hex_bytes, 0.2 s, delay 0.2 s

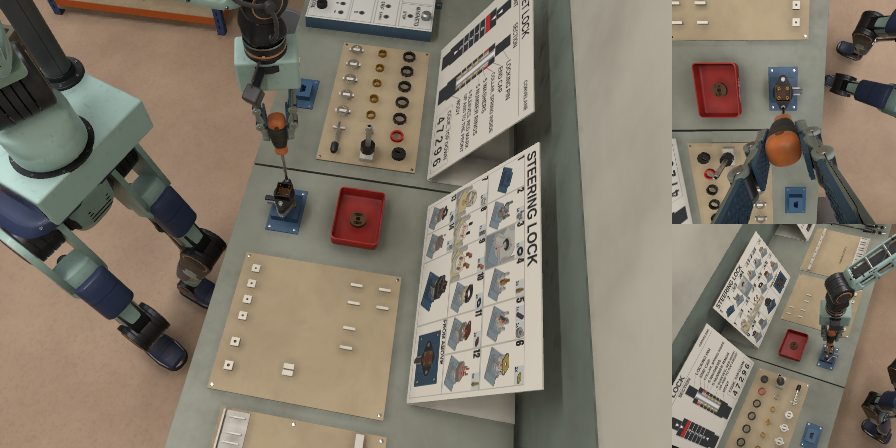R -104 719 598, 0 100 0, -100 0 -8, 31. Base. Camera 1768, 0 87 49, 100 0 0

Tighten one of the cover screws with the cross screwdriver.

8077F47FE818800274D80800800800
